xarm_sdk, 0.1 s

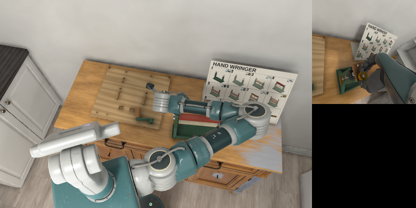R 376 -348 256, 1 0 -100, 38 -92 1, 20, tips 7 28 124, 24 61 124, 7 65 125, -10 43 56, -22 42 51. Base. Camera -107 -113 1256, 47 -13 -88, -30 -95 -2
arm.set_servo_cartesian([376.2, -348.3, 256.2, 179.7, -0.6, 22.4])
arm.set_gripper_position(178)
arm.move_thumb(7.2, 27.8, 123.5)
arm.move_index(24.2, 60.9, 124.4)
arm.move_middle(7.3, 65.0, 125.2)
arm.move_ring(-10.0, 42.9, 55.8)
arm.move_little(-21.9, 41.9, 50.7)
base.move(0.0, 0.0, 0.0)

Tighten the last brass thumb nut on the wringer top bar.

arm.set_servo_cartesian([373.4, -350.8, 256.5, 179.8, 0.0, 22.0])
arm.set_gripper_position(45)
arm.move_thumb(20.8, 57.8, 112.5)
arm.move_index(21.7, 50.8, 120.5)
arm.move_middle(5.3, 49.0, 118.2)
arm.move_ring(-10.2, 43.2, 55.7)
arm.move_little(-21.5, 41.9, 50.7)
